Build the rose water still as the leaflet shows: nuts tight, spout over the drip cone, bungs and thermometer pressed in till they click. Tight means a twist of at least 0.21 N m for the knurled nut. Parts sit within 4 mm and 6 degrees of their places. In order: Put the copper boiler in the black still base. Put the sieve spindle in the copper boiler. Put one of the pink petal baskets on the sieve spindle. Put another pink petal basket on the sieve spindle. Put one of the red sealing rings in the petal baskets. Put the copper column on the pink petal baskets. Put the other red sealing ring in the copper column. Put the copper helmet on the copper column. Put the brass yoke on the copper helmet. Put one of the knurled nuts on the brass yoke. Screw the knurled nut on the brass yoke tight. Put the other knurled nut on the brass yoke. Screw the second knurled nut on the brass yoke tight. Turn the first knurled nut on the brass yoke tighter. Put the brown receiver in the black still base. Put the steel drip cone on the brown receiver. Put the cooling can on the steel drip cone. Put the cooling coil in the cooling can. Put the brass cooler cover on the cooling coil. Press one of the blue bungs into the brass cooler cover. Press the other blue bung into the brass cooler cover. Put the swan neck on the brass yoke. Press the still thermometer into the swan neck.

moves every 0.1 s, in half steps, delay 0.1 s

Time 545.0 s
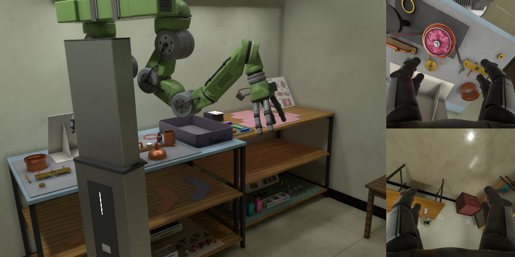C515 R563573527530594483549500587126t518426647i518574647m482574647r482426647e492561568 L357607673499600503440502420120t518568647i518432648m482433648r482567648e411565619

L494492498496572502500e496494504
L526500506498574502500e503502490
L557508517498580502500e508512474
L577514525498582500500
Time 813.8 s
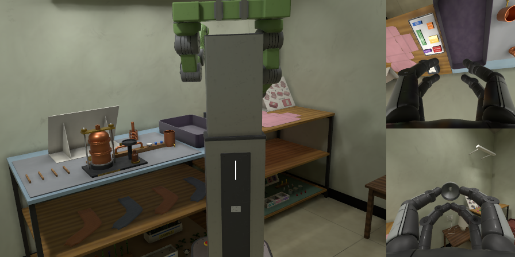C515 R619569791596471506505498400032t518476647i518524647m482505646r482494646e582574715 L511554819500598521407508464045t518531646i518469647m482469647r482531646e501529738

R467596484478498573500 L364512498513486513500
R451594483476494573500e496498496 L364510490511486513500e455526477
R435592482476488573500 L367506476511486511500
R423588479474482573500 L372502460513486511500
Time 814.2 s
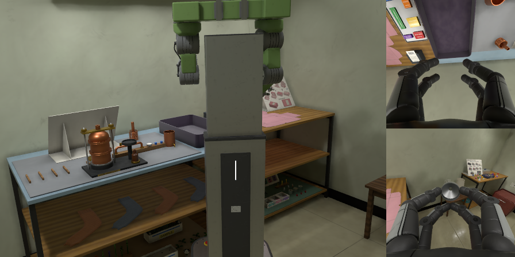C515 R613591788597523507510486402032t518476647i518524647m482505646r482494646e580573711 L483556819490595530410504456045t518531646i518469647m482469647r482531646e491536733

R409578473474478571500 L379498447513484511500
R400570468472476568500 L386496437511484513500
R392554467474472569500 L396494426509484511500
R386540465474468567500e503498490 L407492416507484510500e477538451
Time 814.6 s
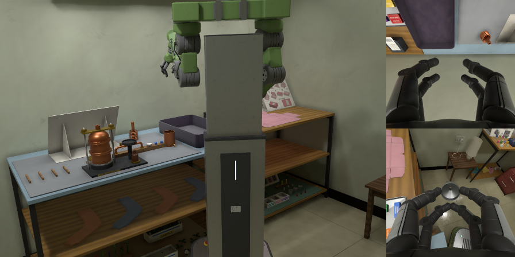C515 R594609783573567510534477409032t518476647i518524647m482505646r482494646e581573707 L457556809480591537415503447045t518531646i518469647m482469647r482531646e483543724

R384526461474464565500 L418490405508486508500
R386514457476462563500e509478479 L428488398506486508500e485538449
R391498453478460561500e511478477 L431484388504486508500e489534447
R401488450481462557500e511488481 L435486384504486506500e491528445
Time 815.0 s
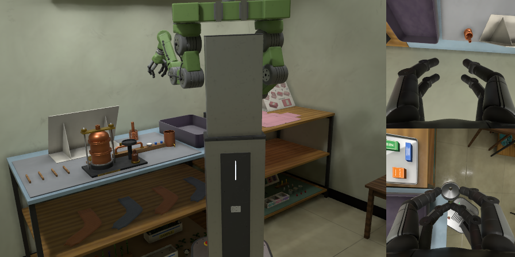C515 R569616775534594508564484425032t518476647i518524647m482505646r482494646e582572702 L439554790471587540421501439045t518531646i518469647m482469647r482531646e480551712

R425486455485470545500 L437488382504486506500e495524446
R450486467490480531500 L443484388504486506500
R477492483495490516500 L448486399504488506500
R494496496 L455490415504490504500
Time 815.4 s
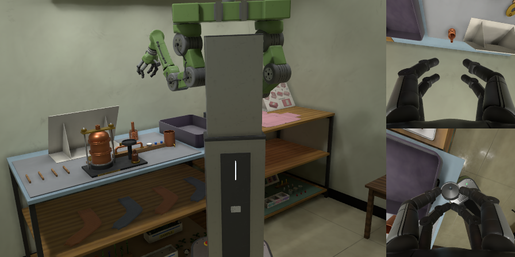C515 R551614766502600502582500443032t518476647i518524647m482505646r482494646e584571699 L425552767463584540426500432045t518531646i518469647m482469647r482531646e479557701

L469500444502492504500
L484508469
R502500498
hold
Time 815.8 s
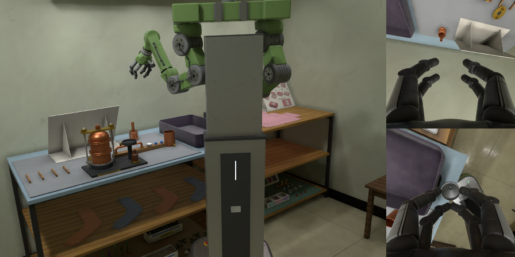C515 R550614766499600501583501444032t518476647i518524647m482505646r482494646e584571699 L418551754459582540430500428045t518531646i518469647m482469647r482531646e479559695

hold
hold
hold
hold
hold
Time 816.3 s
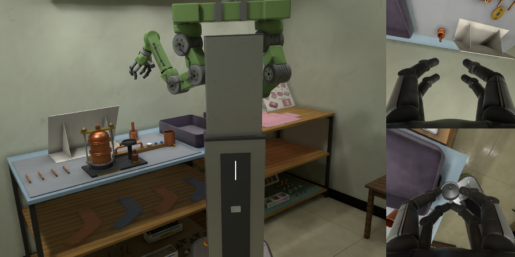C515 R550614766499600501583501444032t518476647i518524647m482505646r482494646e584571698 L418551754459582540430500428045t518531646i518469647m482469647r482531646e479559695

R504502498 L506500498
R506502500
hold
R502498498
hold
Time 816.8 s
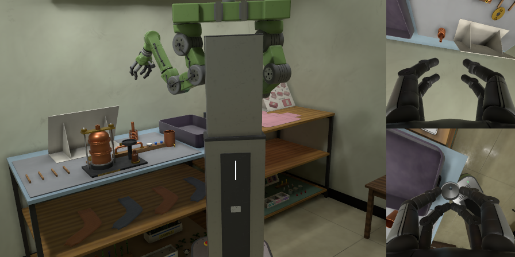C515 R550614766499600501583501444032t518476647i518524647m482505646r482494646e584571698 L419552754459582540430500428045t518531646i518469647m482469647r482531646e479560695

hold
B500501506
B498504519
B497507535
B495510550
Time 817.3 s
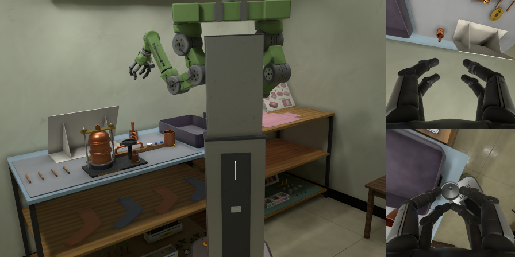C515 R548614766499600501584501446032t518476647i518524647m482505646r482494646e583571699 L417551752458582539432499427045t518531646i518469647m482469647r482531646e478559693

B494513563
B493514570
B493515572
B493514570
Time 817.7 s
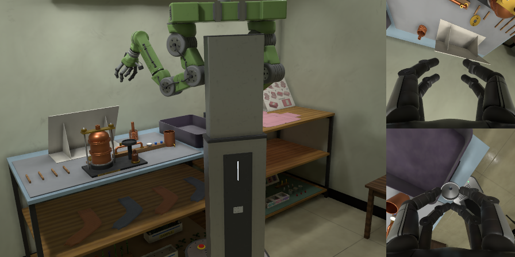C515 R526614763499600501592501460032t518476647i518524647m482505646r482494646e571571703 L398552727452582531445500417045t518531646i518469647m482469647r482531646e469559680

B494513563
B496510551
B497507536
B498503519
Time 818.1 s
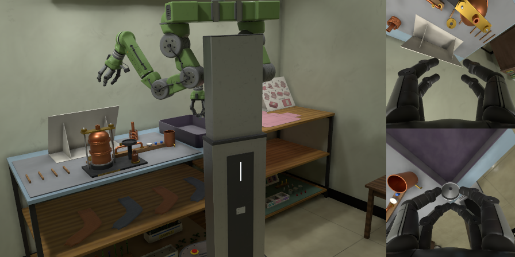C515 R502614755499600501597501477032t518476647i518524647m482505646r482494646e558571704 L383552696447582522461500408045t518531646i518469647m482469647r482531646e462559663

B499502511
B500504517
B500507534
B500510550
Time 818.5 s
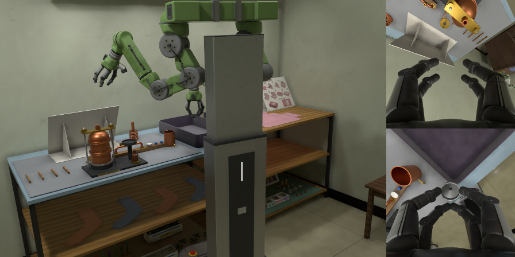C515 R497614753499600500598501482032t518476647i518524647m482505646r482494646e555571705 L381551688446582519466500406045t518531646i518469647m482469647r482531646e461559659

B500513562
B500515570
B499516573
B499515572
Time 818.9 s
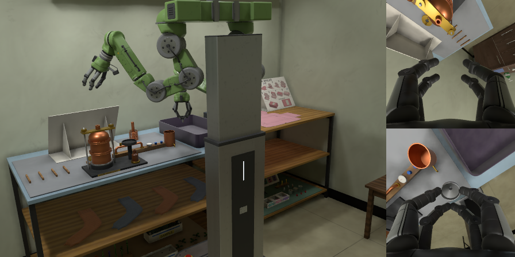C515 R476614743499600500600501499032t518476647i518524647m482505646r482494646e542571706 L373552661444582510482500402045t518531646i518469647m482469647r482531646e456559645

B499513566
B500511556
B500508541
B500505525
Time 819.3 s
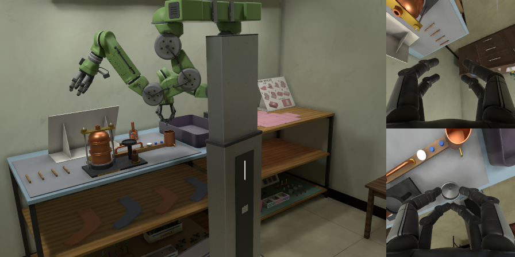C515 R455614728499600500598501518032t518476647i518524647m482505646r482494646e527571704 L370552627443582500501500400045t518531646i518469647m482469647r482531646e455559628

B500502512
B501503514
B503506527
B504509545
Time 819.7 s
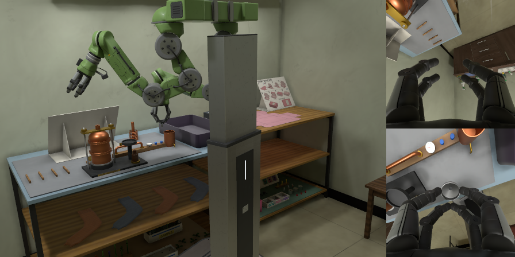C515 R450614723499600500597501523032t518476647i518524647m482505646r482494646e523571703 L370552618443582496506500400045t518531646i518469647m482469647r482531646e455559623

B505512558
B505514567
B506515571
B506515571
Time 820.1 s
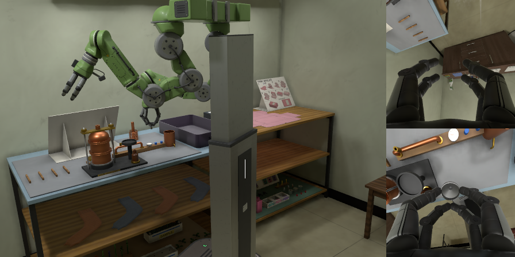C515 R435614710499600500592501538032t518476647i518524647m482505646r482494646e510571700 L372552593444582487522500402045t518531646i518469647m482469647r482531646e455559611

B505513565
B504511555
B503508541
B502505524
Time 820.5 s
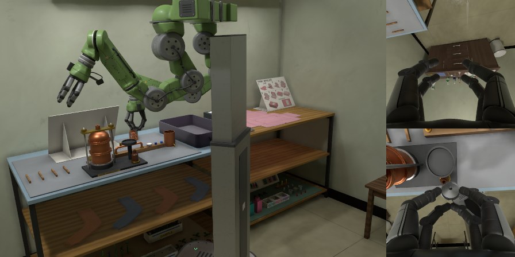C515 R420614689499600500584501555032t518476647i518524647m482505646r482494646e495571694 L380552563448582478539500408045t518531646i518469647m482469647r482531646e458559596

hold
hold
hold
hold
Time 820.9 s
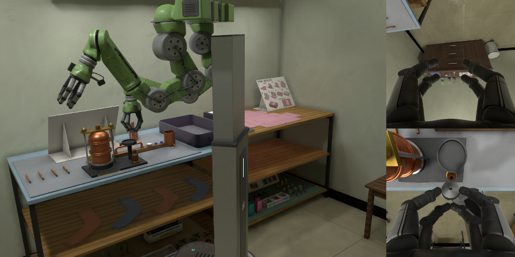C515 R417614684499600500581501558032t518476647i518524647m482505646r482494646e492571692 L382552556448582475543500410045t518531646i518469647m482469647r482531646e459559593

hold
hold
R502488500
R504484502500502500500
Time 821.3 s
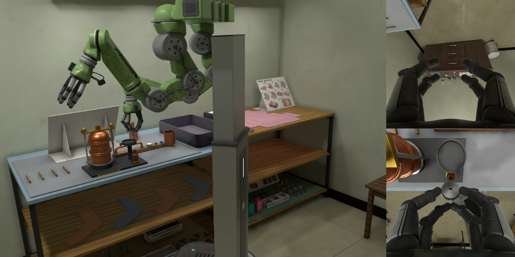C515 R417614684499600500581501558032t518476647i518524647m482505646r482494646e492571692 L382552557448582475543500410045t518531646i518469647m482469647r482531646e459559593

R506506504
R506542502
R504576498
R502592494
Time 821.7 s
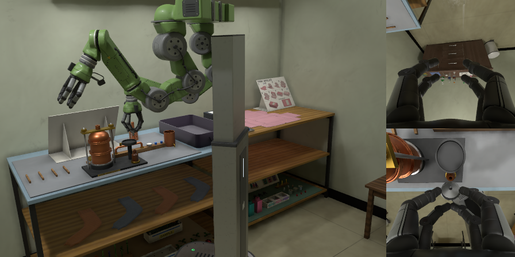C515 R418616685499600500582501557032t518476647i518524647m482505646r482494646e493572693 L382552557448582475543500410045t518531646i518469647m482469647r482531646e459559593

R502580498
R502556502
R502526502
R502508502
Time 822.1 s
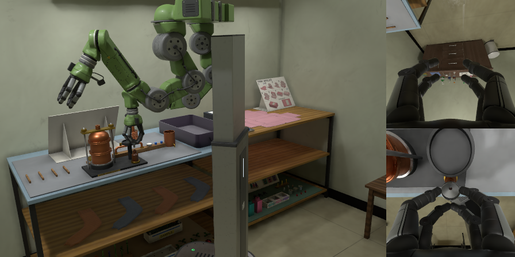C515 R418632684500600500582500557032t518476647i518524647m482505646r482494646e494578693 L382552557448582475543500410045t518531646i518469647m482469647r482531646e459559593

hold
R502498500500500502500
R502498500
hold
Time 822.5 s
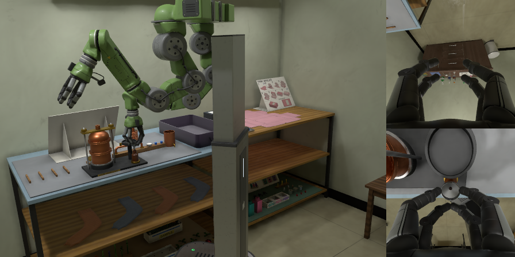C515 R418633684499600500582501557032t518476647i518524647m482505646r482494646e494579693 L383552557448582475543500410045t518531646i518469647m482469647r482531646e459559593

hold
R502502502500500502500
R500504504
R502504504500500502500
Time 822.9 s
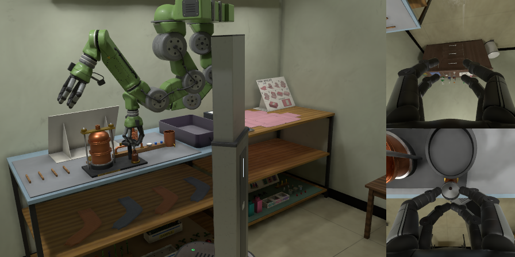C515 R417634684498600500582502557032t518476647i518524647m482505646r482494646e495579693 L382552557448582475543500410045t518531646i518469647m482469647r482531646e459559593

hold
hold
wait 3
R502500502498500502500
R502504502
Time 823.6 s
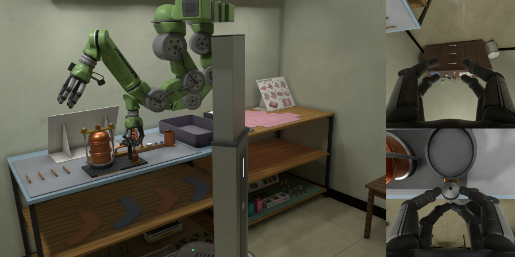C515 R417634685497600500582502557032t518476647i518524647m482505646r482494646e495580693 L382552557448582475543500410045t518531646i518469647m482469647r482531646e459559593

R502506500
R502506500
R502506500
R504506502
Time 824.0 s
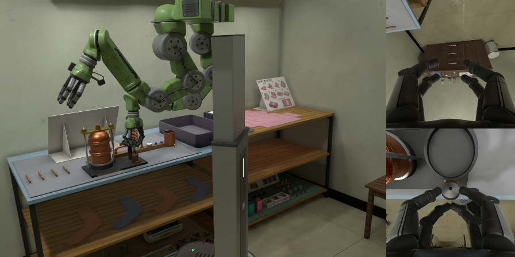C515 R417635685497600499582503557032t518476647i518524647m482505646r482494646e496580693 L382552557448582475543500410045t518531646i518469647m482469647r482531646e459559593

R502498500
hold
hold
hold
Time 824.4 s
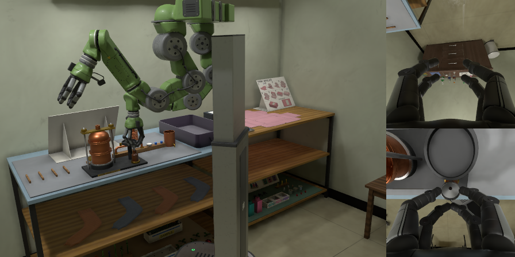C515 R417635685497600499582503557032t518476647i518524647m482505646r482494646e496580693 L382552557448582475543500410045t518531646i518469647m482469647r482531646e459560593

hold
hold
hold
hold
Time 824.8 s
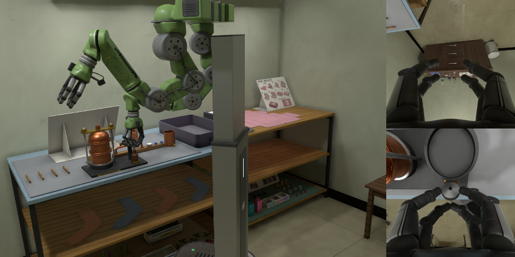C515 R417635685497600499582503557032t518476647i518524647m482505646r482494646e496580693 L382552557448582475543500410045t518531646i518469647m482469647r482531646e459559593

hold
R506496500500500498500
R508494500502500498500
hold
R504498500502500500500
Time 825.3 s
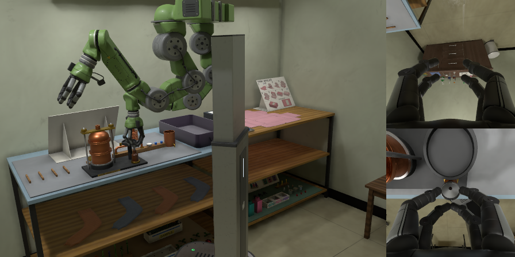C515 R418635685498600499582502557032t518476647i518524647m482505646r482494646e496580693 L382552557448582475543500410045t518531646i518469647m482469647r482531646e459559593

R502498500
hold
hold
R500500502
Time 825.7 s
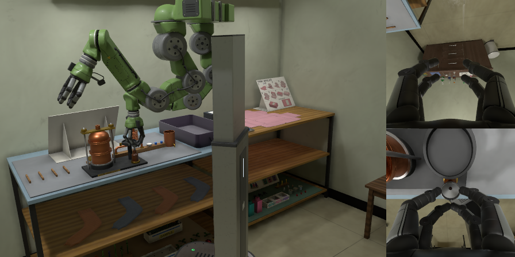C515 R418634685498600500582502557032t518476647i518524647m482505646r482494646e496580693 L382552557448582475543500410045t518531646i518469647m482469647r482531646e459559593

R500502502
R500502502498500500500
hold
R502500500
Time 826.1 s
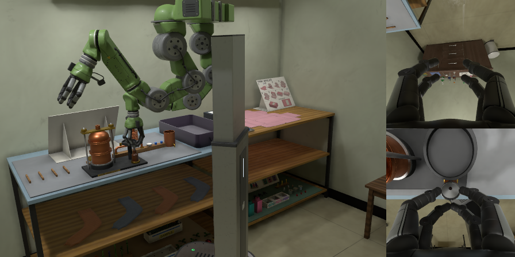C515 R417635685498600499582502557032t518476647i518524647m482505646r482494646e495580693 L382552557448582475543500410045t518531646i518469647m482469647r482531646e459559593

R502502500
R502506500
R502506500
R502504500
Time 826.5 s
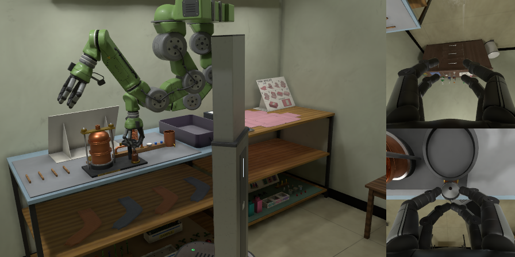C515 R417636685498600499582502557032t518476647i518524647m482505646r482494646e495580693 L382552557448582475543500410045t518531646i518469647m482469647r482531646e459559593

hold
hold
hold
R502510500
R500520500
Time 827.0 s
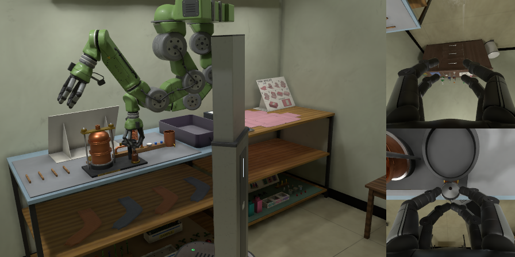C515 R417636685498600499582502557032t518476647i518524647m482505646r482494646e495580693 L382552557448582475543500410045t518531646i518469647m482469647r482531646e459559593

R500518502
hold
hold
R504500500
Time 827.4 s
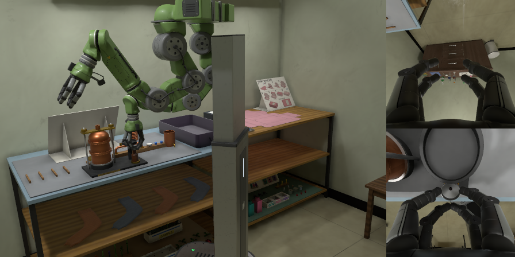C515 R417639685498600499582502557032t518476647i518524647m482505646r482494646e495581693 L382552557448582475543500410045t518531646i518469647m482469647r482531646e459559593

Rt500506499i500491498m500492497r500507497
Rt500502499i500497499m500497499r500503499
R502500502500498500500t500499500i500501500m500501500r500499500
R504498500t500499500m500501500r500499500
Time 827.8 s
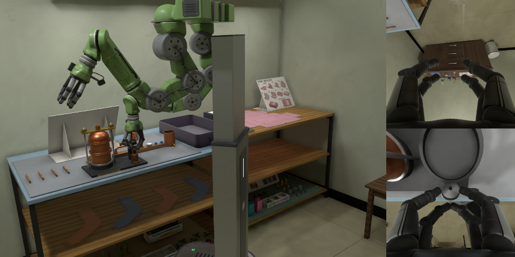C515 R417639685498600500582502557033t518475647i518524647m482506646r482493646e495581693 L382552557448582475543500410045t518531646i518469647m482469647r482531646e459559593

R504498500500500500500t500498500i500502500m500502500r500498500
Rt500498500i500502500m500502500r500498500
Rt500494500i500506500m500507500r500493500
Rt500490500i500510500m500518500r500482500
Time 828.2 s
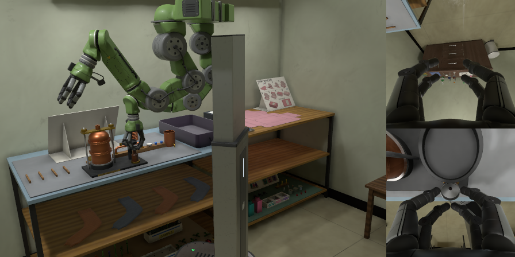C515 R417639685498600500582502558038t518473647i518527647m482508647r482491646e495581693 L382552557448582475543500410045t518531646i518469647m482469647r482531646e459559593

R502496500t500485500i500515500m500528500r500474500
R502480500t500483500i500517500m500529500r500472500
R502456500t500482500i500519500m500526500r500475500
R502422500t500487500i500514500m500518500r500482500
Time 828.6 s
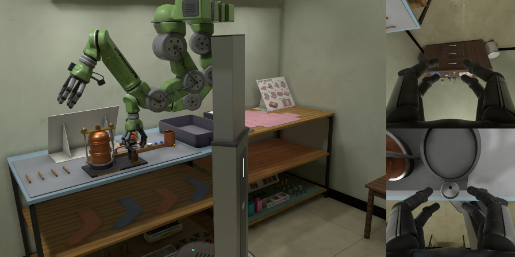C515 R417636685498600500582502558071t518455647i518543647m482535647r482464647e495580693 L382552557448582475543500410045t518531646i518469647m482469647r482531646e459559593

R502398502t500494500i500507500
R504388508500502500500t500500499i500501500
R507394516498504498500t500503500i500498500
R504416538498508498500t500503500i500497500
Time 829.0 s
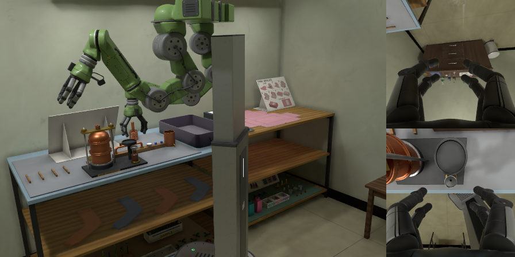C515 R418616686497600499582503557089t518447647i518552647m482549647r482451647e494575693 L382552557448582475543500410045t518531646i518469647m482469647r482531646e459559593

R500440562496514500500
R496468592494518500500
R495488614492522500500e488476525 Le500502500
R498498626494524500500
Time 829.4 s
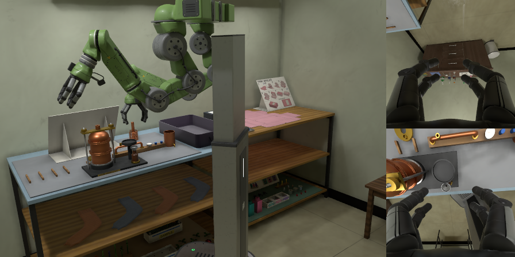C515 R417606700497600496587505548084t518449647i518550647m482549647r482451647e492568695 L382552557448582475543500410045t518531646i518469647m482469647r482531646e459559593

R502496630494524500500
R508496633496520500500
R512494631496518502500
R520492629498516502500
